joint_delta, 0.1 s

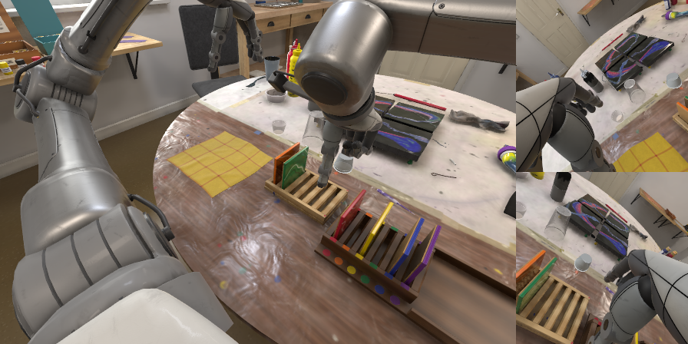R joints 116 12 -70 88 -104 95 -84, 454 224 137, 0 0 -100, 100 5 0, 72, tips 9 -10 133, 17 110 135, 7 47 80, -11 43 71. L joints 8 92 40 120 96 -99 34, 444 507 263, 0 0 -100, -100 0 0, 104, tips 9 10 133, 25 -112 135, 7 -113 135, -11 -113 131. Torso joints 456. Base. Head 48 40. Camera 110 66 413, 51 56 -65, 74 -67 0

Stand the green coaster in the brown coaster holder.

R509470499456496492489499t500501501i500501500m500500499r500500500
